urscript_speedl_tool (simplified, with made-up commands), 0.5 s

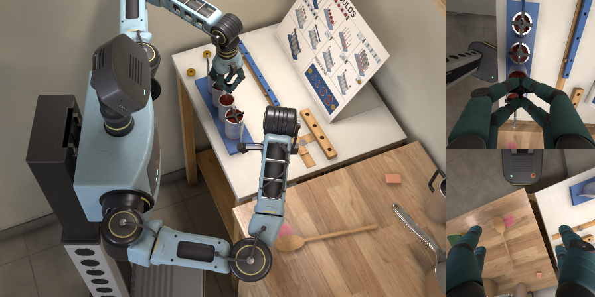R 128 1282 731, 0 100 0, -1 0 100, 112, tips 19 -66 131, 19 66 131, -19 66 131, -19 -66 131. L 19 1377 1085, 2 100 -4, 90 -1 44, 1, tips 18 9 131, 19 -9 130, -19 -6 131, -19 6 130. Base. Camera 1550, 0 85 53, 100 0 0

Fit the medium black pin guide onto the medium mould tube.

right: speedl(in_tool([0.000, 0.000, 0.000, 0.00, 0.00, 0.00]), a=5)
right: rq_move(0)
right: set_thumb([0.000, 0.000, 0.000])
right: set_index([0.000, 0.000, 0.000])
right: set_middle([0.000, 0.000, 0.000])
right: set_ring([0.000, 0.000, 0.000])
left: speedl(in_tool([-0.001, -0.003, 0.003, 0.00, 0.00, 0.01]), a=5)
left: rq_move(255)
left: set_thumb([0.000, 0.000, 0.000])
left: set_index([0.000, 0.000, 0.000])
left: set_middle([0.000, 0.000, 0.000])
left: set_ring([0.000, 0.000, 0.000])
set_base([0.000, 0.000, 0.000])
